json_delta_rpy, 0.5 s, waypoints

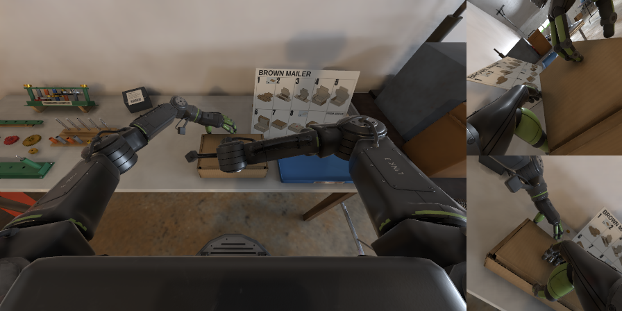R 419 23 806, 5 0 -100, 100 3 5, 54, tips 15 15 125, 21 83 126, 4 85 125, -13 84 121, -27 87 109. L 587 51 757, 6 -33 -94, 2 94 -33, 96, tips 15 12 123, 22 -102 125, 4 -106 125, -12 -107 121, -28 -105 102. Base. Head 0 55. Camera 95 1 1300, 57 0 -82, 0 -100 0

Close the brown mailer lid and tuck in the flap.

{"right": {"position": {"x": -1.2, "y": 0.2, "z": -8.0}, "rotation": {"roll": 0.0, "pitch": 5.7, "yaw": 0.0}, "grip": 0.62, "thumb": {"thumb_x": 0.1, "thumb_y": -4.9, "thumb_z": 0.0}, "index": {"index_x": 0.0, "index_y": 2.2, "index_z": 0.0}, "middle": {"middle_x": 0.0, "middle_y": -1.6, "middle_z": 0.0}, "ring": {"ring_x": 0.0, "ring_y": 0.4, "ring_z": 0.0}}, "left": {"position": {"x": 0.2, "y": 0.8, "z": 0.1}, "thumb": {"thumb_x": -0.1, "thumb_y": 0.1, "thumb_z": 0.0}, "index": {"index_x": -1.0, "index_y": -4.0, "index_z": -1.0}, "middle": {"middle_x": 0.0, "middle_y": 0.0, "middle_z": -0.3}, "ring": {"ring_x": 0.0, "ring_y": -0.2, "ring_z": 0.0}, "little": {"little_x": 0.0, "little_y": -0.4, "little_z": 0.6}}, "base": {"forward": -0.1, "left": 0.0, "turn_left": 0.0}, "head": {"pan": -0.1, "tilt": 0.0}}
